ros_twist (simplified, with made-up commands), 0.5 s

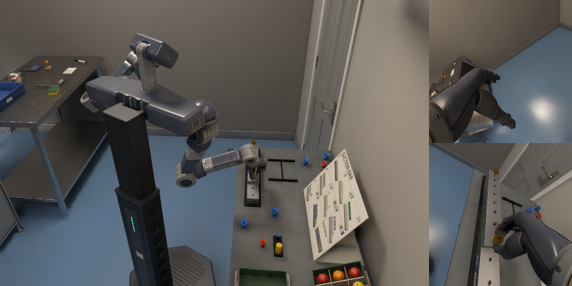R 352 -302 935, -1 0 -100, 99 11 -1, 18, tips 15 30 124, 24 64 125, 6 63 125, -10 40 64, -21 39 58. L 426 451 1184, 0 -1 -100, -82 -57 0, 96, tips 15 12 123, 21 -106 124, 4 -106 125, -13 -107 122, -28 -104 102. Base. Camera -813 -926 2023, 67 49 -56, 58 -81 -2

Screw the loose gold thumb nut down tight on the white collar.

right_twist: {linear: {x: -0.002, y: 0.003, z: -0.003}, angular: {x: 0.01, y: 0.01, z: -1.90}}
right_gripper: {position: 0.002}
right_thumb: {thumb_x: 0.000, thumb_y: 0.002, thumb_z: -0.002}
right_index: {index_x: -0.001, index_y: -0.003, index_z: 0.000}
right_middle: {middle_x: 0.002, middle_y: -0.003, middle_z: -0.001}
right_ring: {ring_x: 0.000, ring_y: 0.000, ring_z: -0.008}
right_little: {little_x: 0.001, little_y: 0.000, little_z: -0.006}
left_twist: {linear: {x: 0.000, y: 0.001, z: 0.000}, angular: {x: 0.00, y: 0.00, z: 0.00}}
left_gripper: {position: 0.096}
left_thumb: {thumb_x: 0.000, thumb_y: 0.000, thumb_z: 0.000}
left_index: {index_x: 0.000, index_y: 0.000, index_z: 0.000}
left_middle: {middle_x: 0.000, middle_y: 0.000, middle_z: 0.000}
left_ring: {ring_x: 0.000, ring_y: 0.000, ring_z: 0.000}
left_little: {little_x: 0.000, little_y: 0.000, little_z: 0.000}
cmd_vel: {linear: {x: 0.000, y: 0.000}, angular: {z: 0.000}}
